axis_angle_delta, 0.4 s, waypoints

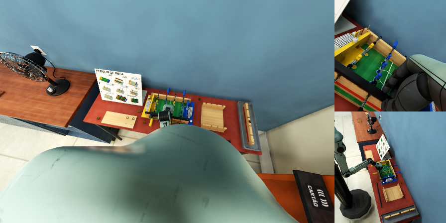R 478 171 99, 0 0 -100, 99 13 0, 11, tips 18 37 149, 31 67 151, 8 67 150, -13 52 67. Base. Head 20 62. Camera 90 22 944, 44 16 -88, 34 -94 0

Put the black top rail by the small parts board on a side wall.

position: 0.0 0.0 -0.4; gripper: 1.4; thumb: 0.0 -0.2 0.0; index: 0.0 0.2 0.0; middle: 0.0 0.2 0.0; ring: 0.0 0.0 0.0
base: 0.0 0.0 0.0
